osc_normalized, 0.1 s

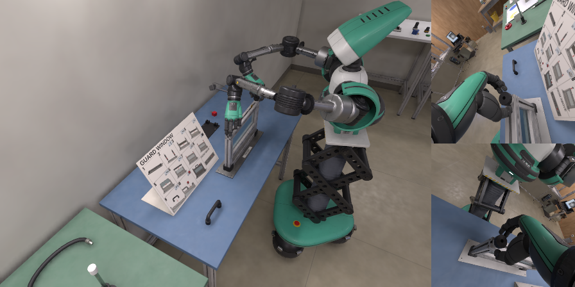R 437 -81 1027, 0 1 -100, -91 41 1, 38, tips 15 21 124, 24 74 125, 6 73 125, -10 40 66, -21 39 60. L 520 238 1027, 0 0 -100, 13 -99 0, 39, tips 15 -20 124, 23 -73 125, 7 -74 125, -10 -41 66, -21 -39 59. Base. Camera 330 1205 1791, 19 -73 -65, -97 -25 -1

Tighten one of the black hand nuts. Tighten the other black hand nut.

[0.000, 0.000, 0.000, 0.000, 0.000, 0.000, 0.22, 0.000, 0.000, 0.000, 0.000, 0.000, 0.000, 0.000, 0.000, 0.000, 0.000, 0.000, 0.000, 0.000, 0.000, 0.000, 0.000, 0.000, 0.000, 0.000, 0.000, 0.000, 0.20, 0.000, 0.000, 0.000, 0.000, 0.000, 0.000, 0.000, 0.000, 0.000, 0.000, 0.000, 0.000, 0.000, 0.000, 0.000, 0.000, 0.000, 0.000]
